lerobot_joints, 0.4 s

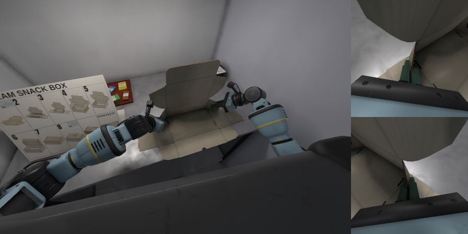R joints 44 35 -6 88 68 -72 -50, 579 -319 46, 47 55 -69, 79 -61 6, 4. L joints 70 24 -71 103 22 -59 37, 539 -9 44, 60 -42 -68, -62 -78 -6, 3. Torso joints 440. Base. Head -11 53. Camera 166 -14 544, 59 -12 -80, -19 -98 0
{"right_j1.pos": 43.5, "right_j2.pos": 34.5, "right_j3.pos": -6.1, "right_j4.pos": 88.2, "right_j5.pos": 68.4, "right_j6.pos": -72.4, "right_j7.pos": -50.2, "right_grip.pos": 3, "left_j1.pos": 69.5, "left_j2.pos": 23.8, "left_j3.pos": -71.1, "left_j4.pos": 103.4, "left_j5.pos": 22.2, "left_j6.pos": -59.2, "left_j7.pos": 37.5, "left_grip.pos": 3, "t1.pos": 440.4, "forward.pos": 0.0, "left.pos": 0.0, "turn_left.pos": 0.0, "pan.pos": -11.0, "tilt.pos": 52.9}

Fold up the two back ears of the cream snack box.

{"right_j1.pos": 33.5, "right_j2.pos": 21.7, "right_j3.pos": -4.7, "right_j4.pos": 106.4, "right_j5.pos": 26.9, "right_j6.pos": -65.1, "right_j7.pos": -3.7, "right_grip.pos": 0, "left_j1.pos": 61.8, "left_j2.pos": 3.7, "left_j3.pos": -66.1, "left_j4.pos": 92.5, "left_j5.pos": -7.8, "left_j6.pos": -85.4, "left_j7.pos": 66.3, "left_grip.pos": 1, "t1.pos": 439.6, "forward.pos": 0.1, "left.pos": -0.1, "turn_left.pos": 0.0, "pan.pos": -11.0, "tilt.pos": 52.9}
